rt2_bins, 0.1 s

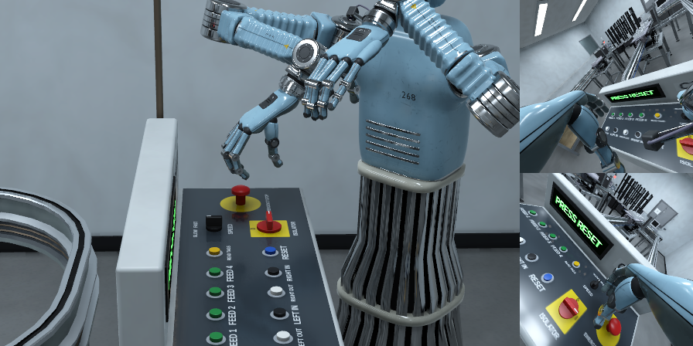R 480 -73 127, -20 13 -97, 83 -50 -24, 58, tips 16 55 129, 25 129 128, 7 130 128, -11 129 123, -27 130 107. L 484 107 301, 0 0 -100, -100 0 0, 108, tips 16 -23 126, 25 -155 127, 6 -155 127, -11 -156 122, -28 -156 103. Camera 1745 1034 778, -70 -61 -37, -67 75 2

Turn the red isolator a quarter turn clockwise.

0 125 121 133 128 128 134 4 128 123 128 128 130 128 128 132 127 128 131 128 128 130 127 128 128 128 128 128 128 0 128 128 128 128 128 128 128 128 128 128 128 128 128 128 128
